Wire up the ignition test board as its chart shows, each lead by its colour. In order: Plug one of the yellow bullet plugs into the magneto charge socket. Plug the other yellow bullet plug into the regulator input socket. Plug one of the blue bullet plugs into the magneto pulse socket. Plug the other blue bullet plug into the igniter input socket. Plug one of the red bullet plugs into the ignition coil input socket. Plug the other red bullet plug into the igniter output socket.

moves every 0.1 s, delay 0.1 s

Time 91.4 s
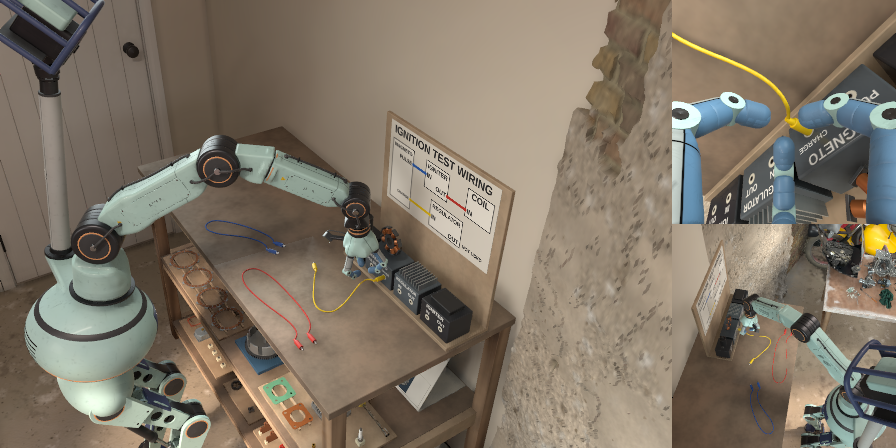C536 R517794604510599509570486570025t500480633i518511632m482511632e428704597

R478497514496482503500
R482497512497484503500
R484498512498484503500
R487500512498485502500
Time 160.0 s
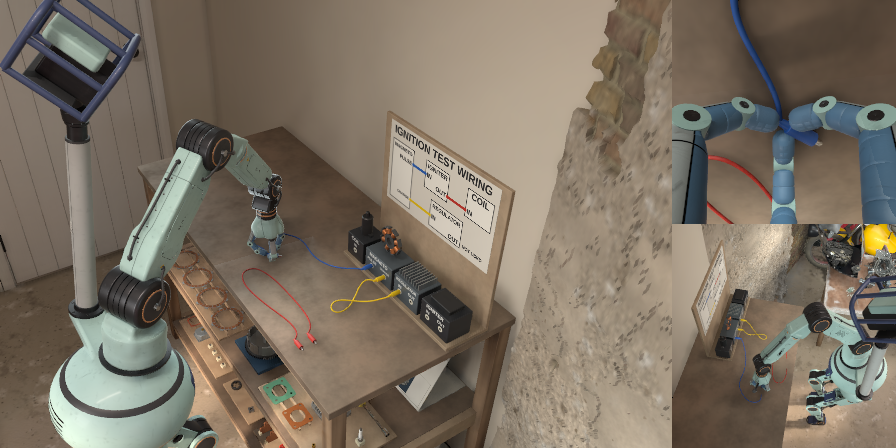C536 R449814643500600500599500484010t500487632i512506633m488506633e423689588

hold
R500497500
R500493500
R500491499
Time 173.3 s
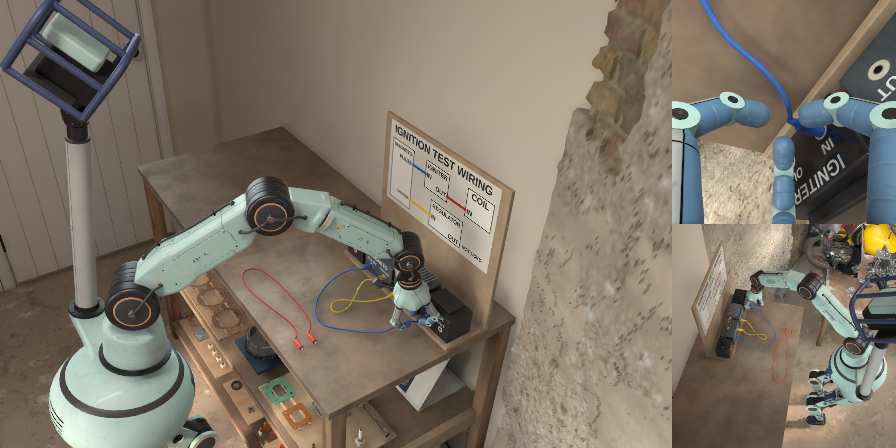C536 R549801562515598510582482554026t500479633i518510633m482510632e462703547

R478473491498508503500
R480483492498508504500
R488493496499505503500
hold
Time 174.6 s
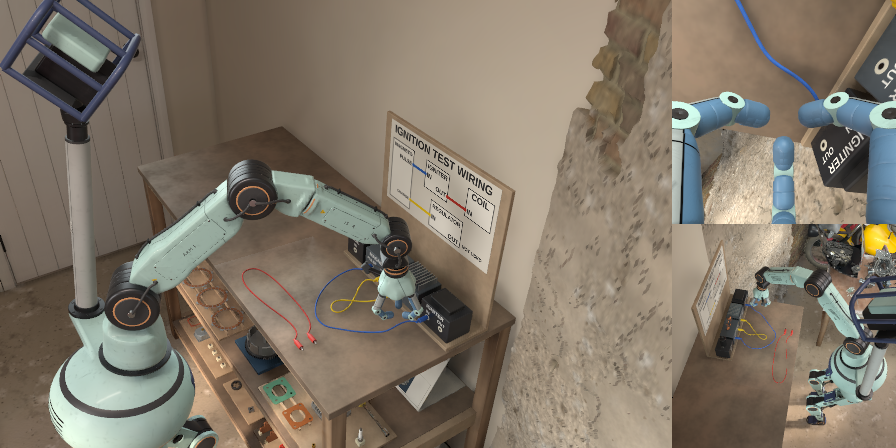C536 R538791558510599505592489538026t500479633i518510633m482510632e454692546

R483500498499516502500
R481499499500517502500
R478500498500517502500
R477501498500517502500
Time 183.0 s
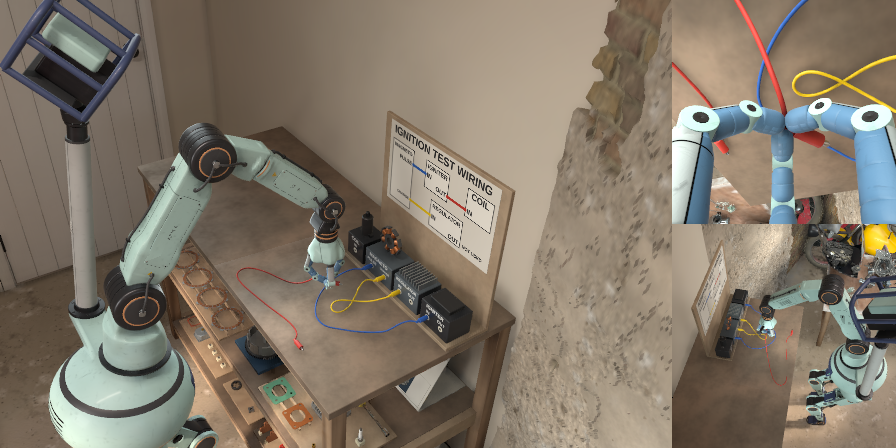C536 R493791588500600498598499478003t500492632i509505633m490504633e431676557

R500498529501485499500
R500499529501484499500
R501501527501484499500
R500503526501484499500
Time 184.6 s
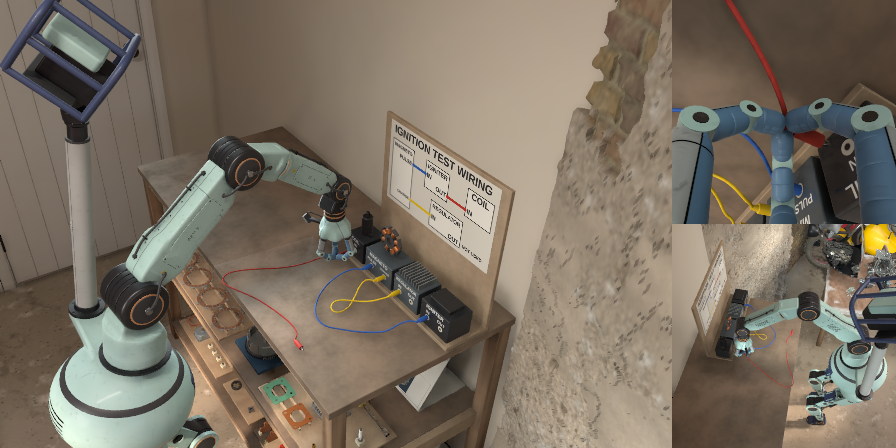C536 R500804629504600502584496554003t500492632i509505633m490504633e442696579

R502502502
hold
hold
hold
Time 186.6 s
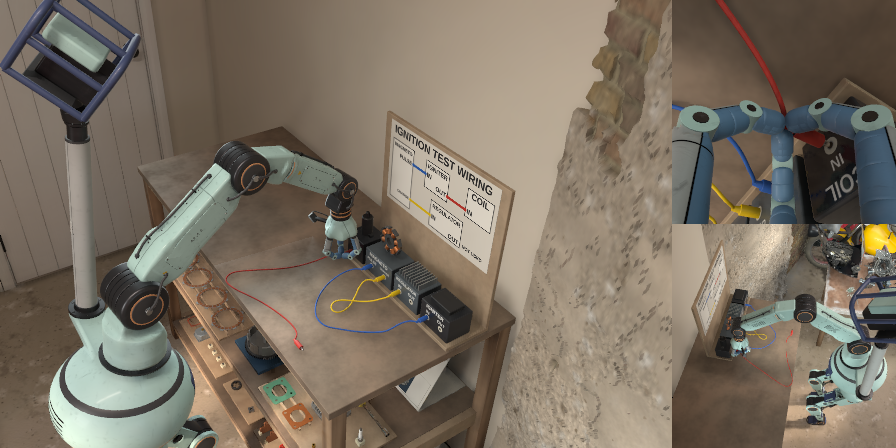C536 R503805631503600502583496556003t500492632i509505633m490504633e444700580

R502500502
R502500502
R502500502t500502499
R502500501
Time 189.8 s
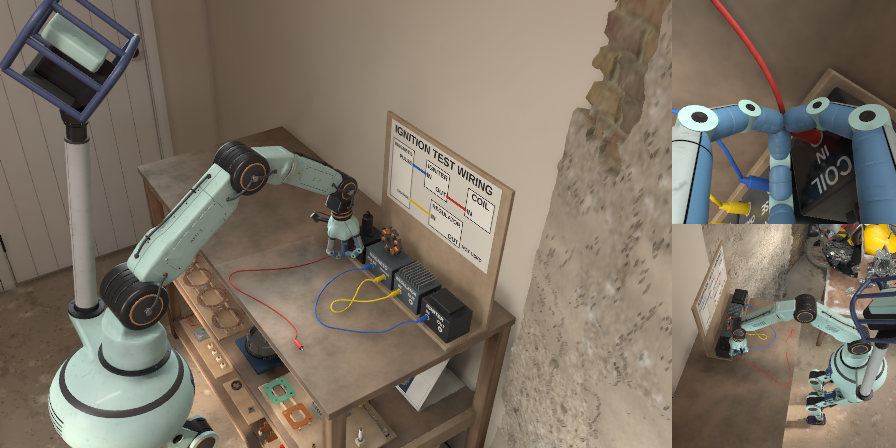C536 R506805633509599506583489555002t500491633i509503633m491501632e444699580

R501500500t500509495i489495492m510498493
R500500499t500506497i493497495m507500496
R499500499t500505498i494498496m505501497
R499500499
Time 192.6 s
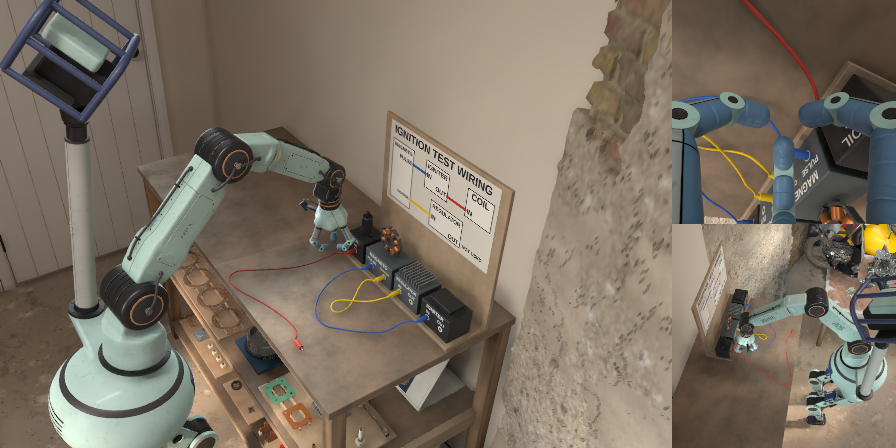C536 R497791626507600503589492545026t500479633i518511633m482510633e436687574

hold
hold
hold
R499500499500501500500
R499500496500503500500
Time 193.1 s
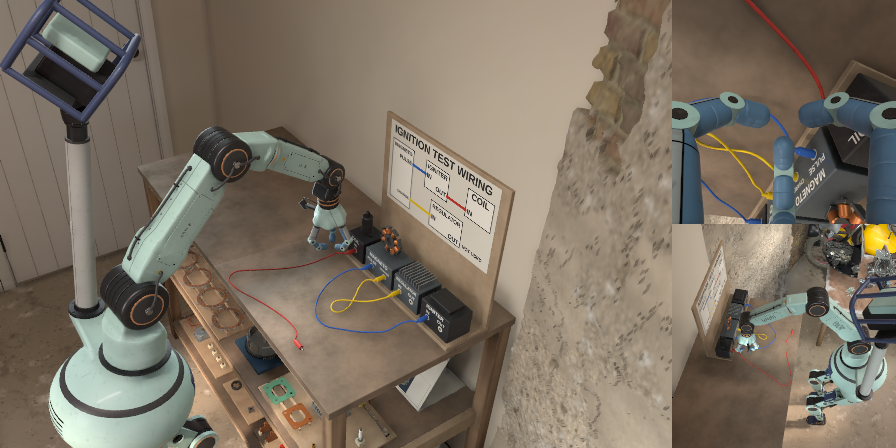C536 R496791625506600503590493543026t500479633i518511633m482510633e435687573

R497500492500506500500
R495500487500509500500
R493500482500512501500
R491500478500514501500
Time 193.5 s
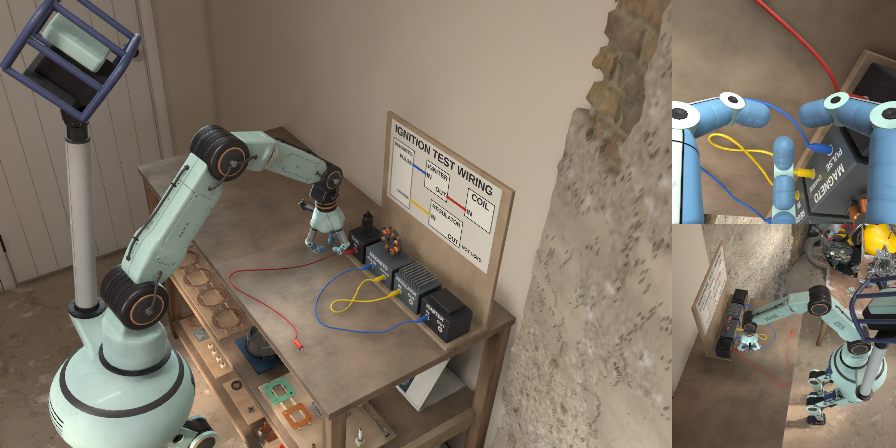C536 R494791620506600502595494531026t500479633i518511633m482510633e433684570

R489501474499516501500
R488500471499518501500
R488500470500519502500
R488500469500519502500
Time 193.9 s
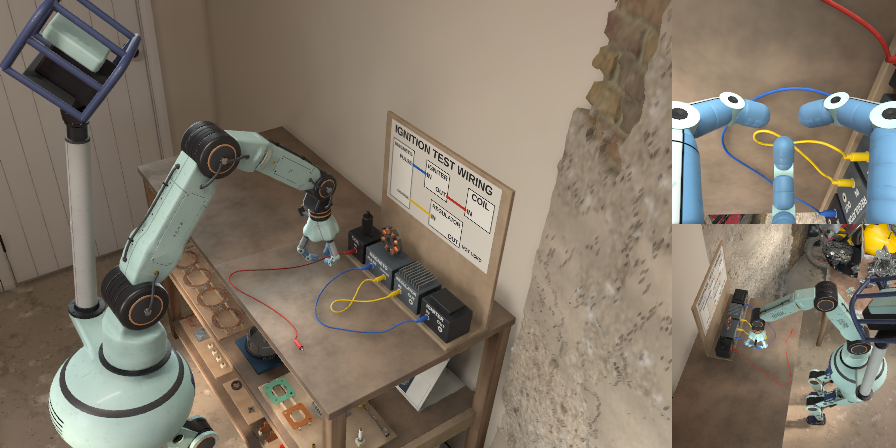C536 R489791608505600501600495505026t500479633i518511633m482510633e430678564

R487500468499519501500
R487499467500518501500
R487500467500518501500
R489500467500519501500
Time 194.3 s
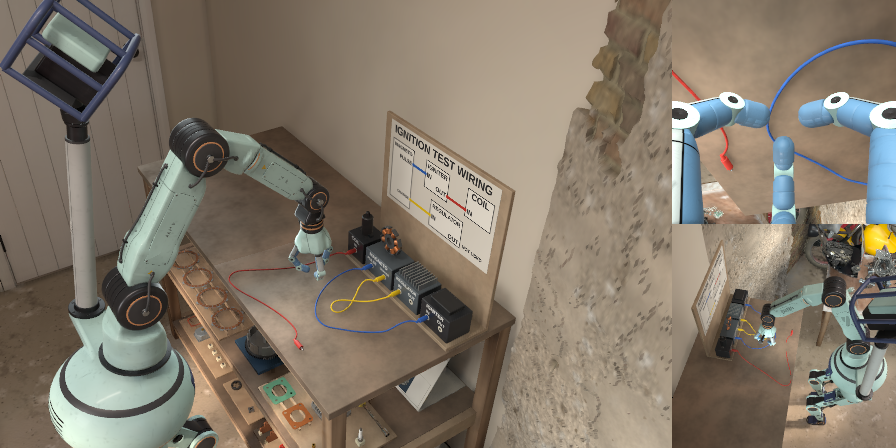C536 R483791593504600500597497477026t500479633i518511633m482510633e425673557

R488500466499519501500
R487500466499518501500
R486500465500518501500
R486502464500519501500
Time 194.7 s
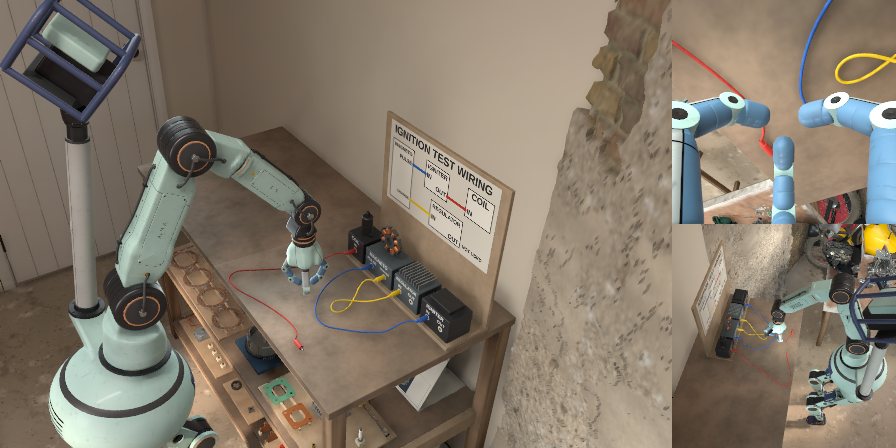C536 R479791580502600499589498454026t500479633i518511633m482510633e421670553

R486508464500519501500
R486513465500518501500
R486517466500517501500
R486519466500516501500
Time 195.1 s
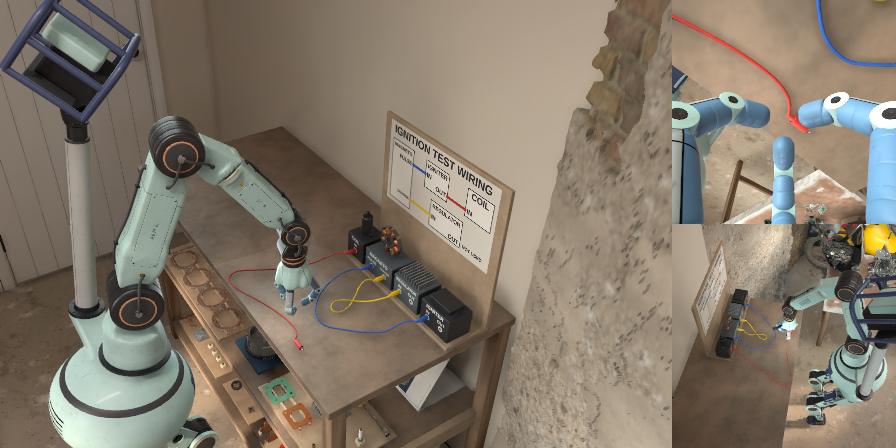C536 R473795565501600500572499431026t500479633i518511633m482510633e417668547

R488517472500512500500
R491513479500510500500
R494509486499507500500
R497505491499504500500
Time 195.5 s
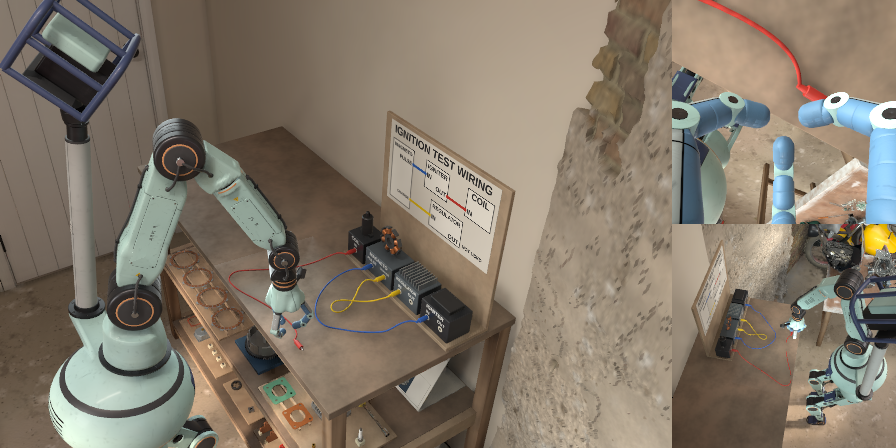C536 R468802553500600500558500419026t500479633i518511633m482510633e419668545

hold
hold
R500500500
hold
hold
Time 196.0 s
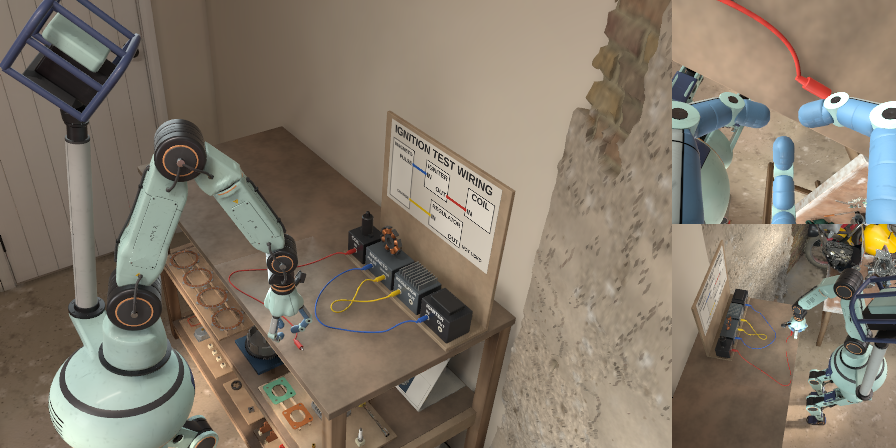C536 R467803552500600500556500417026t500479633i518511633m482510633e419668545

R501501500
R503501501
R505502502
R507504502
R509506503
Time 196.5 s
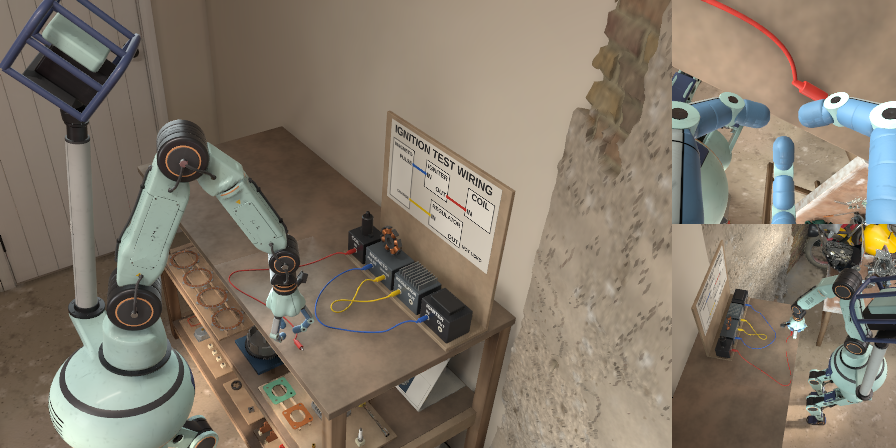C536 R469804552500600500556500417026t500479633i518511633m482510633e421669545

R509508504
R507510503
R506512502
R503512501
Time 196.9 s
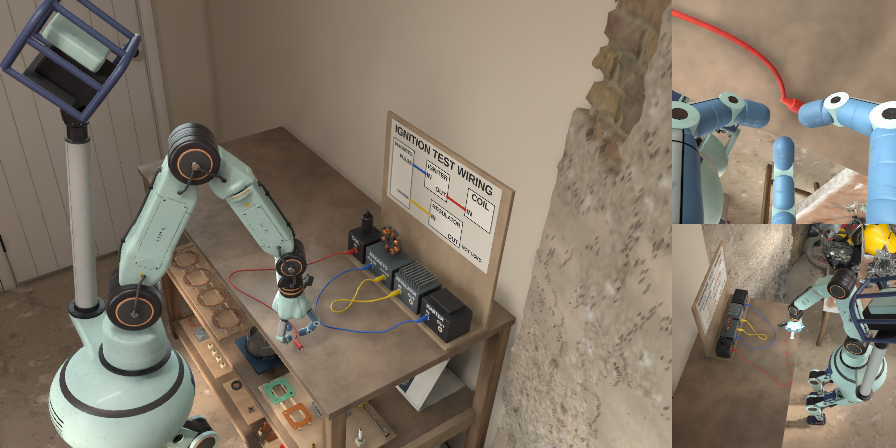C536 R472807554500600500556500417026t500479633i518511633m482510633e425671547

R501512501
R499510500
R499509500
R500506500
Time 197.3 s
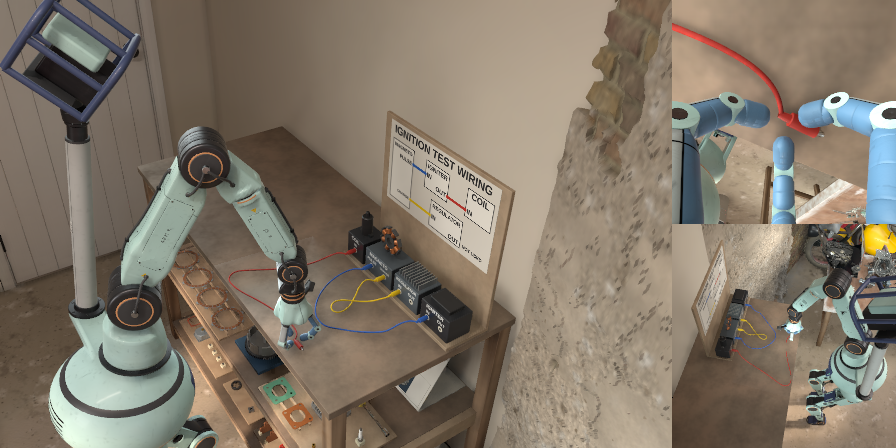C536 R473813554500600500556500417026t500479633i518511633m482510633e431674548

R501503500
R500502500
R500501500
hold
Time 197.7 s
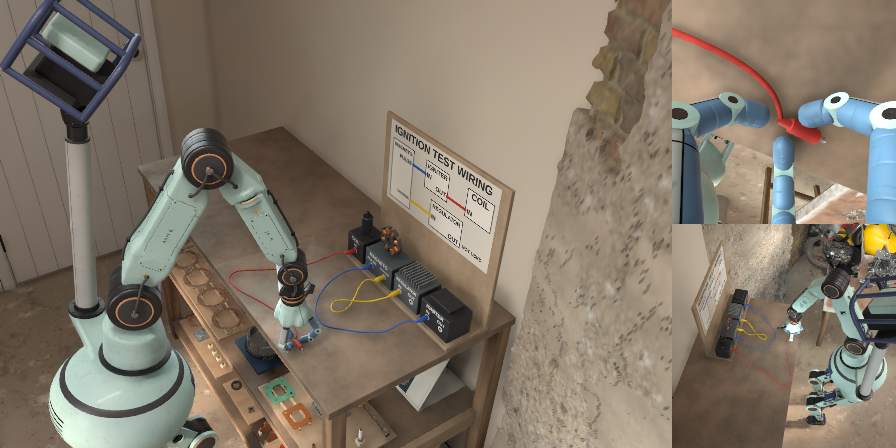C536 R473814554500600500556500417026t500479633i518511633m482510633e432675548

hold
Rt500506500i496497500m504498500
hold
Ri495497500m504498500
Rt500504500i495498500m504498500
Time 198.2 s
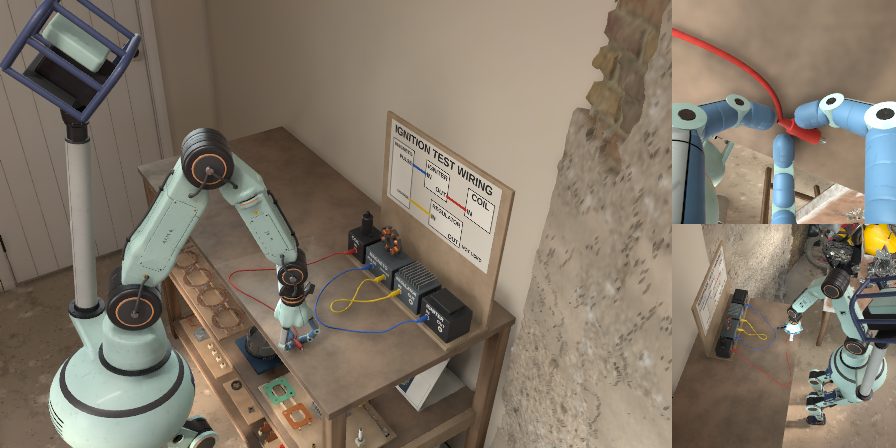C536 R473814554500600500556500417017t500485633i515508633m485508633e432675548

Rt500504500i495498500m504498500
Rt500504500i495498500m504498500
Rt500505500i500500499m501500500
Rt500501499i497498498m503498498
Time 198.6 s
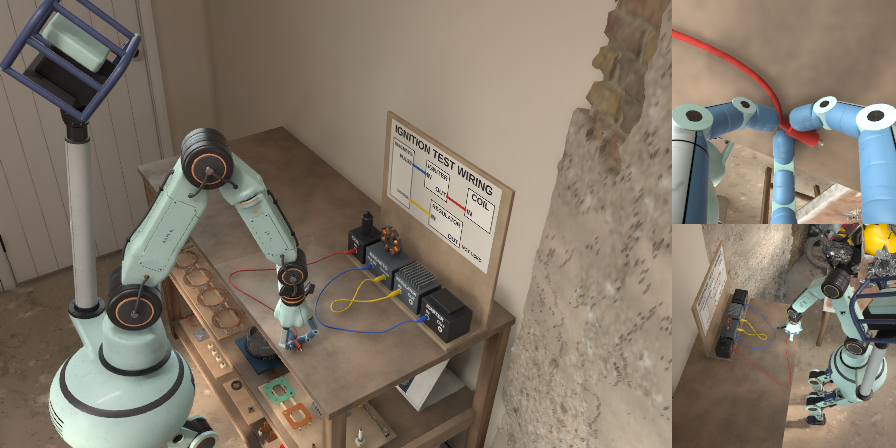C536 R473814554500600500556500417011t500488633i512507634m487507634e432674548

Rt500504497i494496496m506496496
hold
Ri494497497
hold
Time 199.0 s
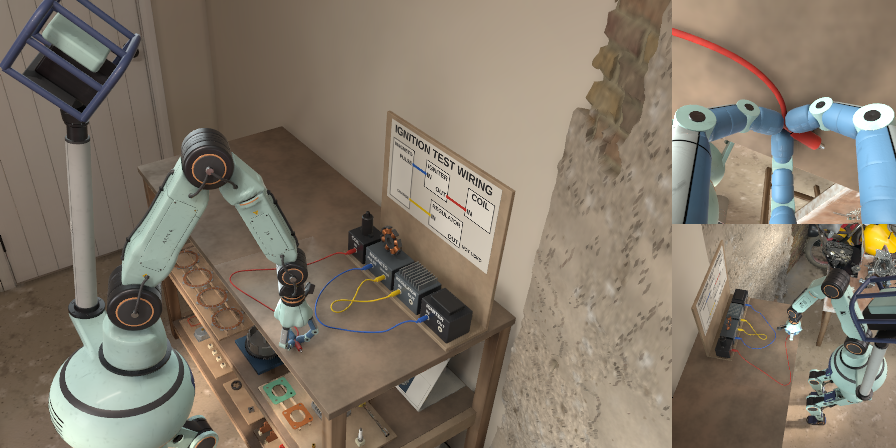C536 R473814554500600500556500417004t500491631i509504632m490504631e432675548

Rm504499498
hold
hold
R500496500t500501500i496498498
R500493500
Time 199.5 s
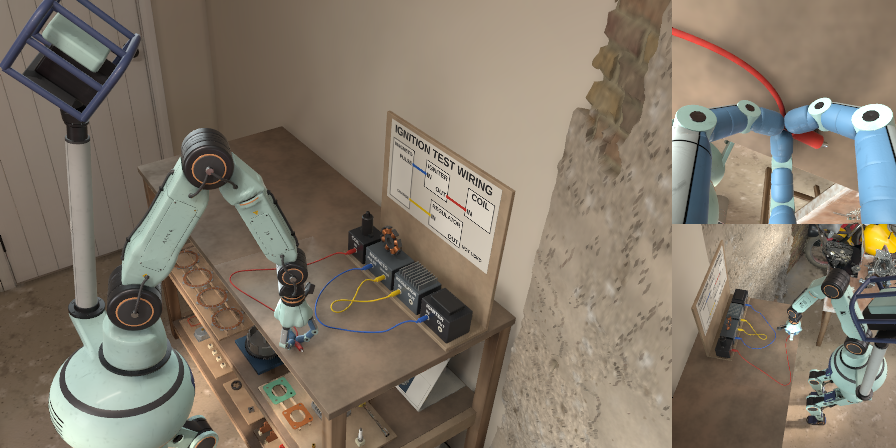C536 R473814554500600500556500417003t500491631i509504632m490504631e432675548

R500492500
R500491500t500502499i495498497m505499498
R501491500
R501491500
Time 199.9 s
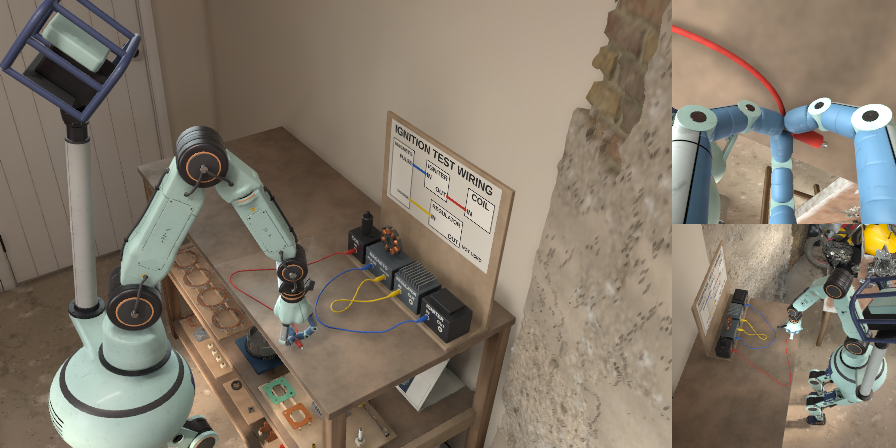C536 R473810554500600500556500417003t500491631i509504632m490503632e428672547

hold
hold
R500500500
hold
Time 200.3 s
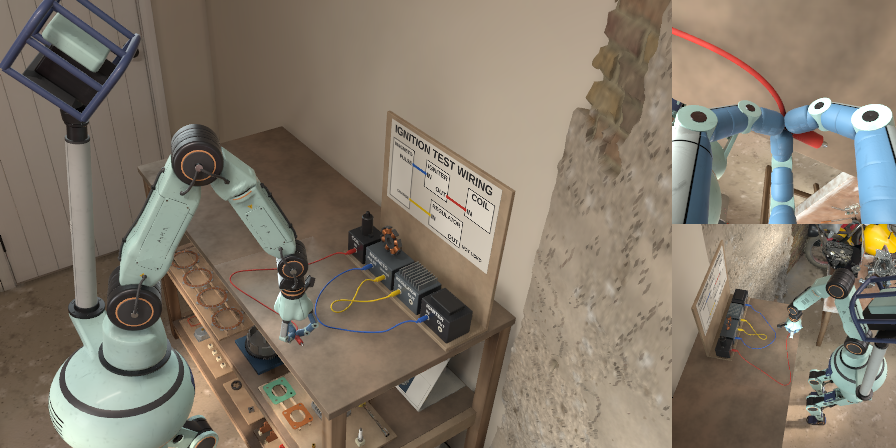C536 R473808554500600500556500417003t500492631i509504632m491503632e427672547

hold
R502499498500499500500
R505497496500498500500
R510494493500496500500
R515492489500493500500
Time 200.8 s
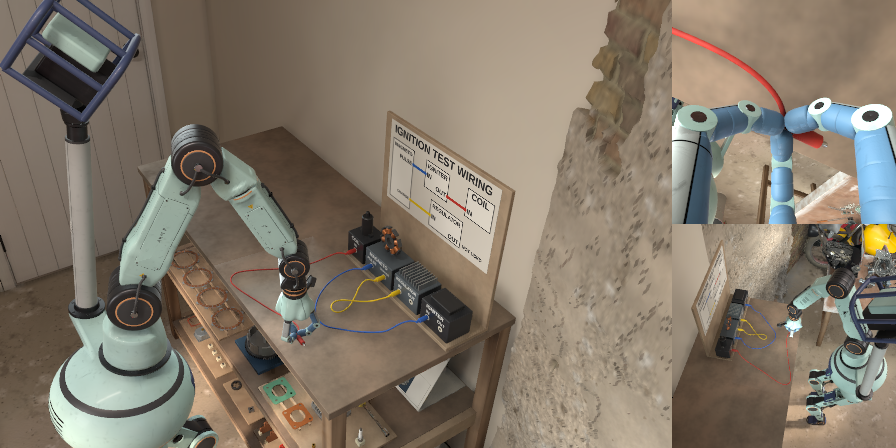C536 R475807553500600500558500419003t500492631i509504632m491503632e427672546

R521490484500490500500
R524489481500488500500
R527489481500487500500
R528490482500486500500
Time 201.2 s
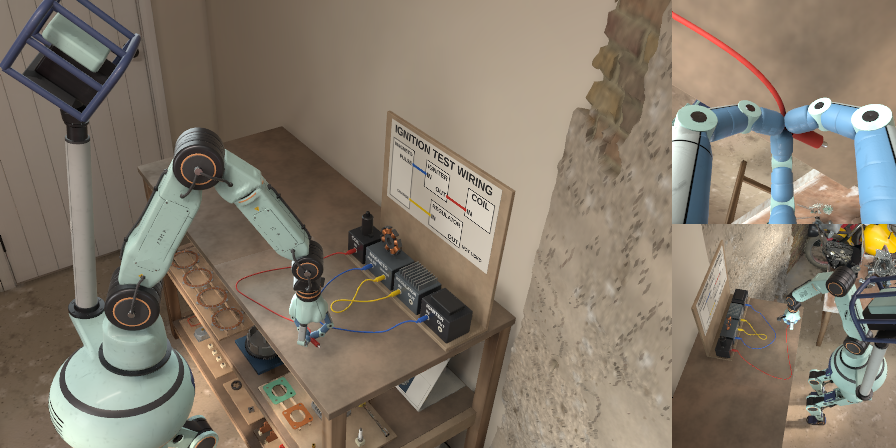C536 R484802546500600500571500429003t500492631i509504632m491503632e429672544

R528493484499485500500
R528495485499485500500
R526496487500485500500
R524497490500485500500
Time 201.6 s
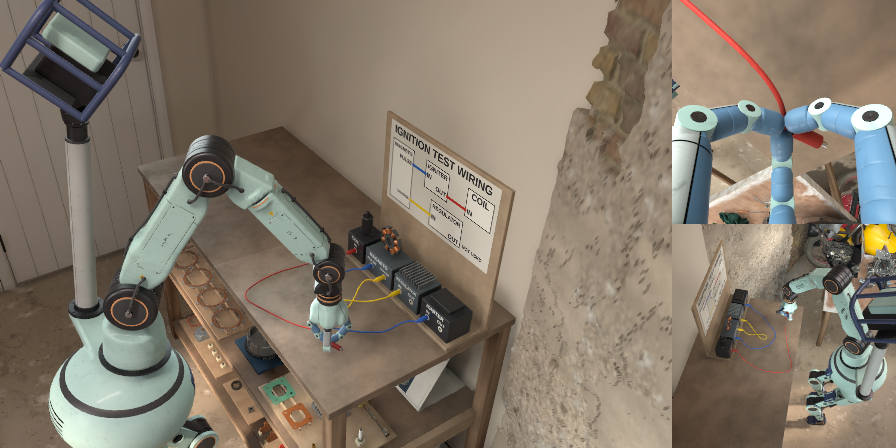C536 R496799539500600500584500446003t500492631i509504632m491503632e434675541

R525498492500485499500
R525498494500486499500
R525498495499485499500
R525498495499485499500
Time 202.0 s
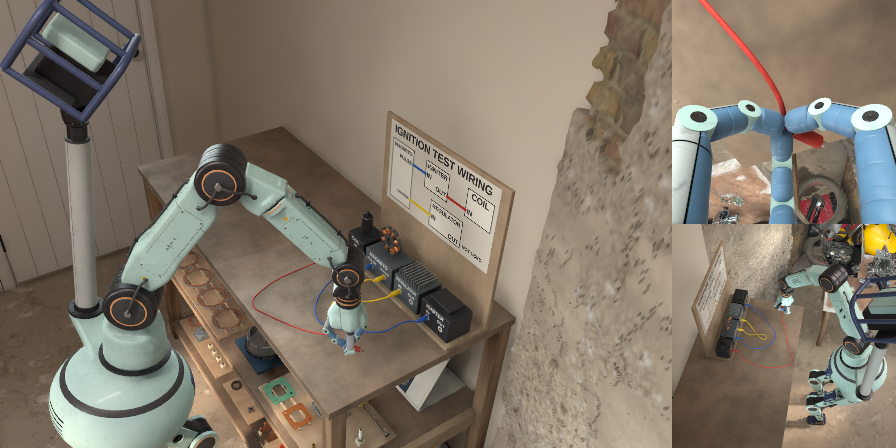C536 R507798536500600500594500467003t500492631i509504632m491503632e440679540

R525498497500486499500
R524499498500485499500
R523499500500485499500
R523499501500485499500
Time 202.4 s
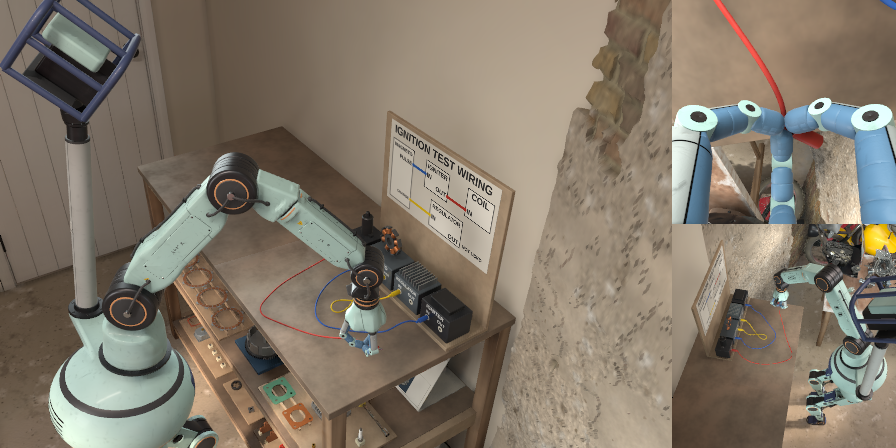C536 R519798534501600500600499492003t500492631i509504632m491503632e448685539

R522500503500485499500
R521501504500485499500
R521502505500485499500
R521502505500484499500
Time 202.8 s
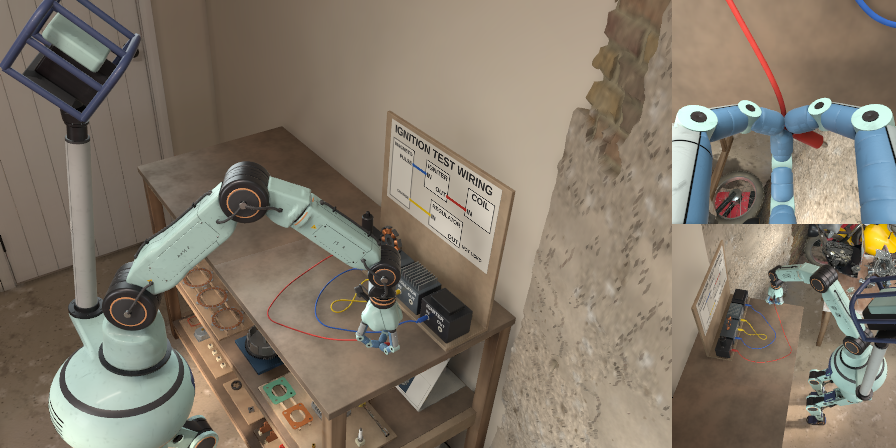C536 R528798536502600500599498512003t500492631i509504632m491503632e452689539

R521503506500483499500
R521505507500483499500
R520506509501484498500
R520506510501485498500
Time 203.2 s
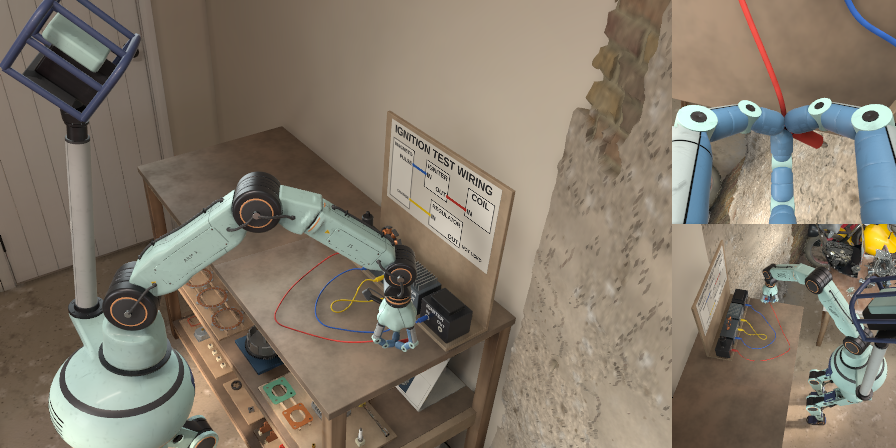C536 R537799539503600501593497537003t500492631i509504632m491503632e458695539

R521507511500487499500
R521508512500490499500
R521507513500492499500
R520506514500494500500
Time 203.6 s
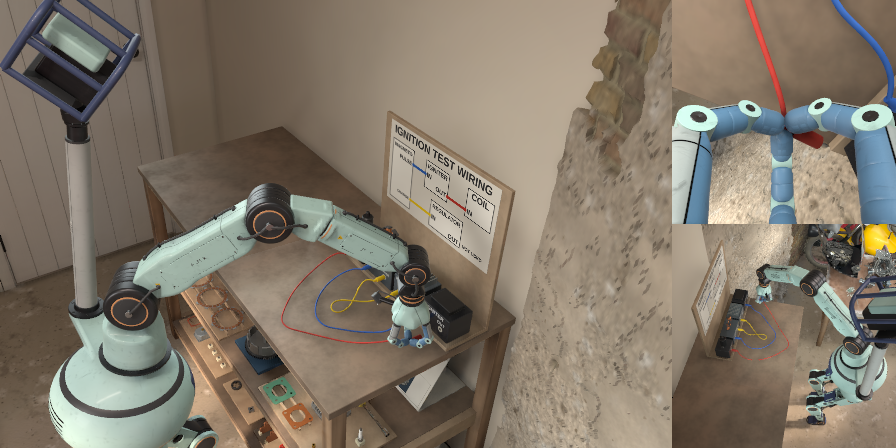C536 R546802544504600502585496553003t500492631i509504632m491503632e463703541

R517506512500496500500
R514506509500497499500
R510504506
R506502504
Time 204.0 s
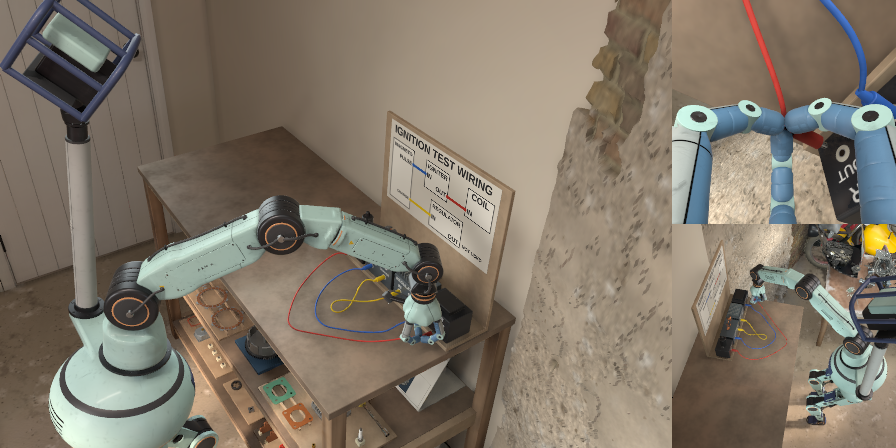C536 R553805549504600502581496558003t500492631i509504632m491503632e469713543

R502501502501500500500
hold
hold
R501500500
R502500501
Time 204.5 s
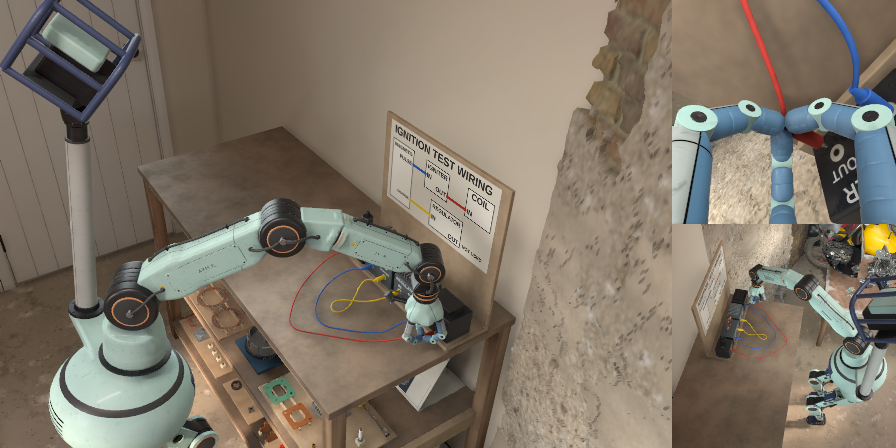C536 R554805549504600503581495558003t500492631i509504632m491503632e469714543

R502500501
R503499501
R503499502
R503500502
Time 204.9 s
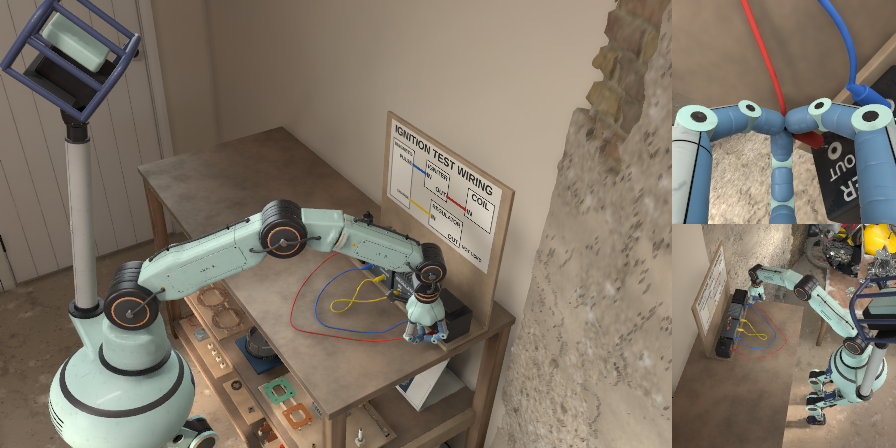C536 R555805550504600503581495558003t500492631i509504632m491503632e470715543

R503501501
hold
hold
hold
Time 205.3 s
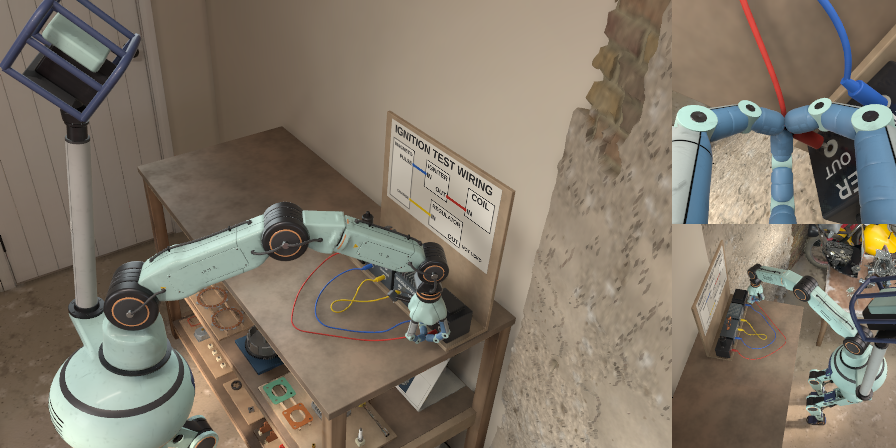C536 R556805550504600503581496558003t500492631i509504632m491503632e471717543

R501499501
R503499502500500499500
R503500502
R502500501
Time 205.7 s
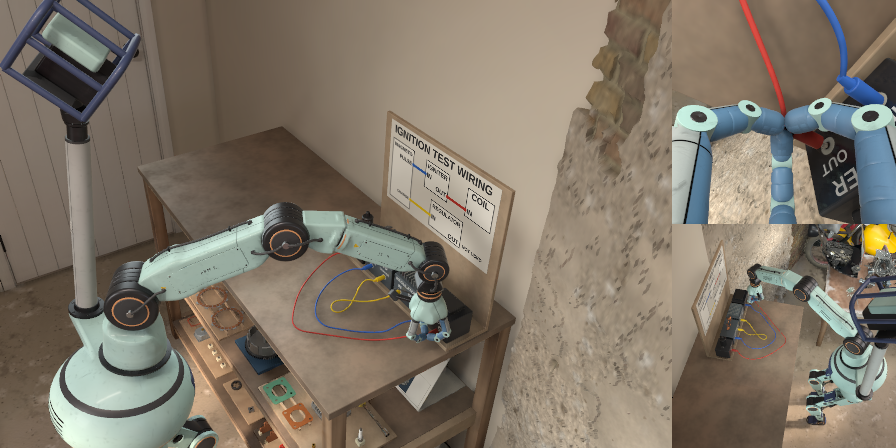C536 R557805551504600503581495558003t500492631i509504632m491503632e471717543

R502500501
R502500501
R502500502
R502500502
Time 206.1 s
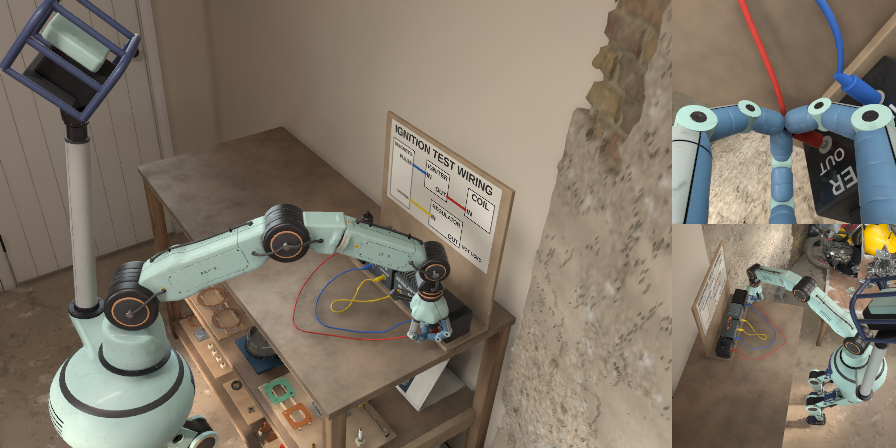C536 R557805551504600503581495558003t500491631i509504632m491503632e471718543

R502500501
hold
hold
R502500501t500504497i492497495m507499495
R502500501501500499500t500507496i489495493m510497493
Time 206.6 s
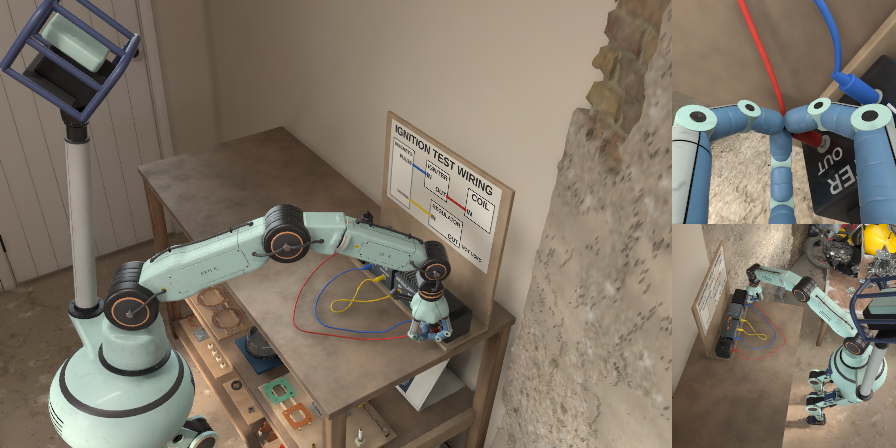C536 R557805551504600503581495558003t500491631i509504632m491502632e471718543

R502501501
R502500501501501499500
R502500502t500504498i493497496m507499496
R503500502501500499500t500503499i495498497m505500498
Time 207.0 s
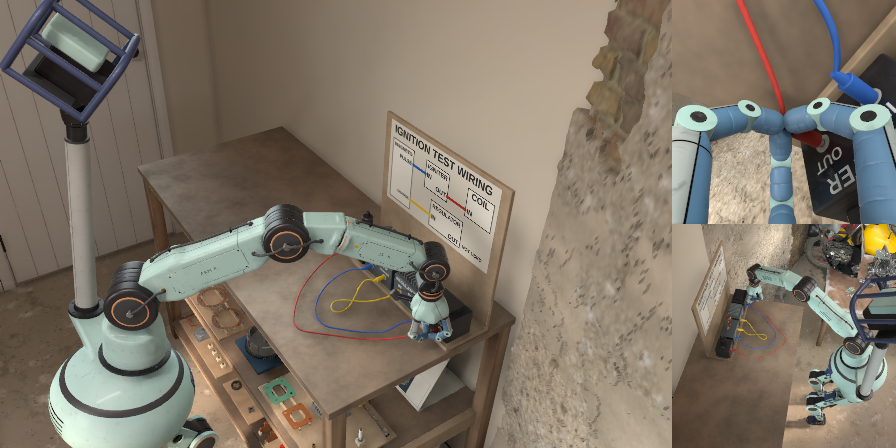C536 R558805552505600504582493558002t500491632i509504632m491502632e471718543

R503500502501500498500
R503499502
R503499502t500504498i494498496m506500497
R504500503501501499500i493498496m506500496
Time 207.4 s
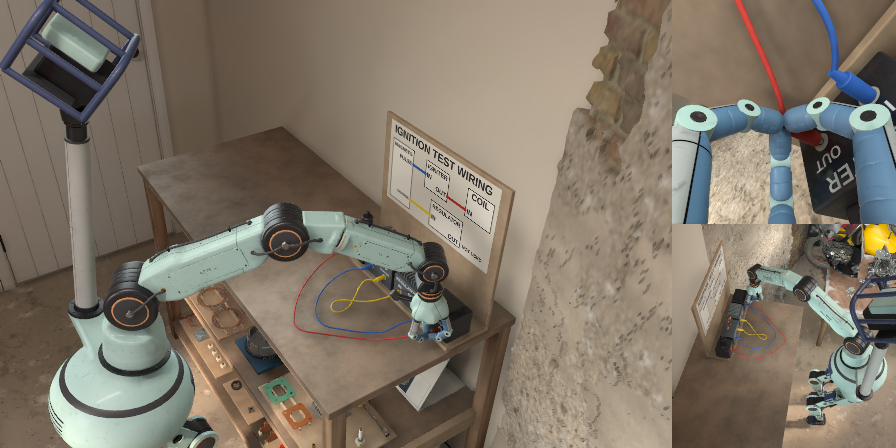C536 R558805552507600505582492557003t500491632i509503633m491502632e471717543

R504500503t500505497i492498495m507500495
R504499502501501498500t500506497i491497495m508499495
R504499502t500507496i491497494m509499494
Ri490497493
